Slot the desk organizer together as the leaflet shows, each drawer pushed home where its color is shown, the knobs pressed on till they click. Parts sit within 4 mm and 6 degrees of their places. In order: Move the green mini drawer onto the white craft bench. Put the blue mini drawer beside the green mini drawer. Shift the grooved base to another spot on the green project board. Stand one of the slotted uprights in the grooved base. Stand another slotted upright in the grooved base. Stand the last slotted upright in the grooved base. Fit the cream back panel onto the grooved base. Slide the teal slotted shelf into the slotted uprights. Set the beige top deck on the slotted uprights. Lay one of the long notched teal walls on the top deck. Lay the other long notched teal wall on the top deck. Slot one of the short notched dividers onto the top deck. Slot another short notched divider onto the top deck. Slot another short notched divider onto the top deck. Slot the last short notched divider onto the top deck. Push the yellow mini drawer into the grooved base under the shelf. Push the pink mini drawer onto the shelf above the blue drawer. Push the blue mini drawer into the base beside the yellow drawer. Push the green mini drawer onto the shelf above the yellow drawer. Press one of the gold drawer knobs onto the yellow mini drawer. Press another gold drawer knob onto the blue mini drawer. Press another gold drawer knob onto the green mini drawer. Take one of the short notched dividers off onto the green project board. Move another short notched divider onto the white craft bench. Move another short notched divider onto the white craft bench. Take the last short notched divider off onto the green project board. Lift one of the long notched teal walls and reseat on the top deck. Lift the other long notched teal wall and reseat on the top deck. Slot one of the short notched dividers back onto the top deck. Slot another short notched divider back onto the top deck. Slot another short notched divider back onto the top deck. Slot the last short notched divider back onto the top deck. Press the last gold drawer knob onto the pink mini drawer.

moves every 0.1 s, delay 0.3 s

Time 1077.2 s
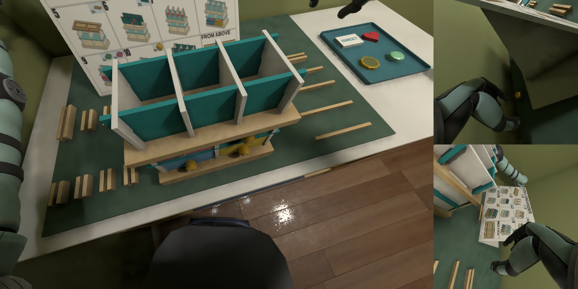C566 R543530323502591542408485536023t513515604i512564605m505537562e617515252 L400559371495599510422502437022t512485604i513437605m505463563e405541289

hold
L501499496
L501499495
hold
hold
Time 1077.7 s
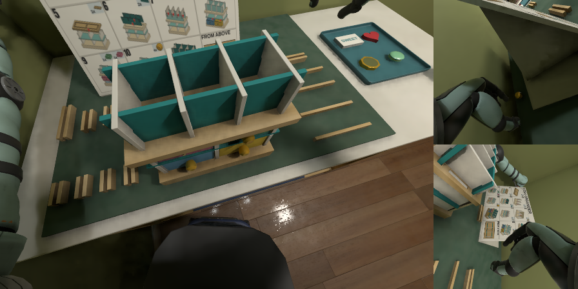C566 R543530323502591542408485536023t513515604i512564605m505537562e617515252 L400559371495599510422502438022t512485604i513437605m505463563e405540289

L501498497
hold
L502499497
L502500498
L504501499501502499500
L506503499502503499500
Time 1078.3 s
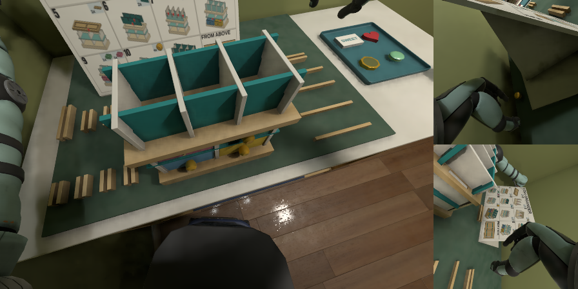C566 R543530323502591542408485536023t513515604i512564605m505537562e617515252 L400559371495599510422502438022t512485604i513437605m505463563e404541289

L508506500503504499500
L510509502504506499500
L511510504505507499500
L513510506506507498500
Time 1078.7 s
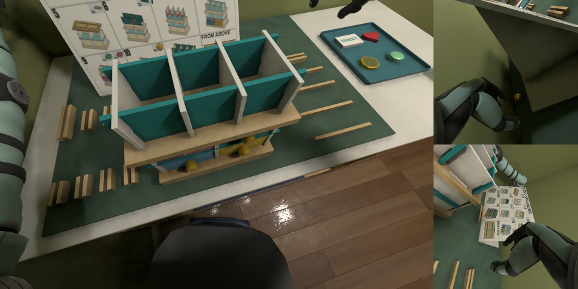C566 R543530323502591542408485536023t513515604i512564605m505537562e617515252 L401560371496599512420504440022t512485604i513437605m505463563e405543289

L515508508507507498500
L515506508507506499500
L513504506507505499500
L509503505506503499500
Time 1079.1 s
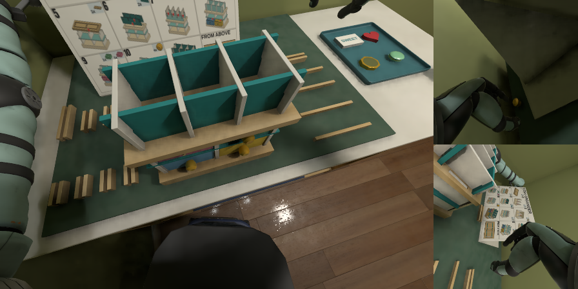C566 R543530323502591542408485536023t513515604i512564605m505537562e617515252 L406565374499598519415509448022t512485604i513437605m505463563e406546290

L506500503504502499500
L504498500503502499500
L503498499
hold
